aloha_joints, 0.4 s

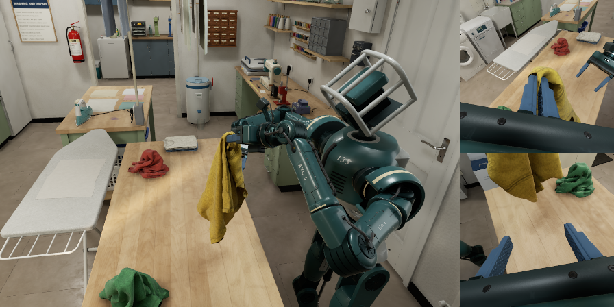R joints 67 81 -65 118 121 -48 -55, 437 -214 1155, 32 75 -58, 95 -27 18, 80. L joints 94 41 -53 111 84 -63 1, 479 37 1407, 57 -73 -38, -82 -45 -35, 5. Torso joints 503. Base. Camera 636 864 1790, -16 -88 -46, -99 17 2
[1.647, 0.718, -0.923, 1.944, 1.461, -1.095, 0.026, 0.04, 1.173, 1.405, -1.143, 2.059, 2.108, -0.840, -0.955, 0.73, 0.503, 0.000, 0.000, 0.000]

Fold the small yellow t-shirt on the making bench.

[1.701, 0.643, -0.899, 1.876, 1.370, -1.060, 0.123, 0.00, 1.128, 1.491, -1.127, 2.079, 2.268, -0.771, -1.055, 0.73, 0.503, 0.000, 0.000, 0.000]
